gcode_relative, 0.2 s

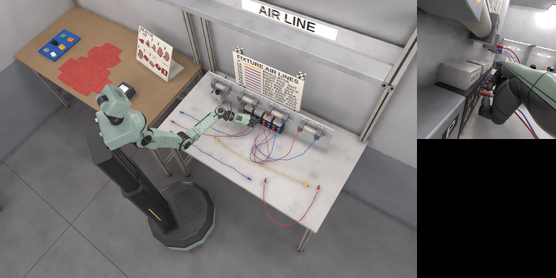R 786 80 45, 60 -15 -79, 43 -77 47, 7, tips 22 38 128, 24 76 130, 8 52 89, -13 49 80. Base. Camera 254 -1001 1925, 9 51 -86, 90 -41 -15

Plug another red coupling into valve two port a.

G91 G1 X-2.2 Y-2.0 Z-0.5 A0.0 B0.0 C0.0 S7.5
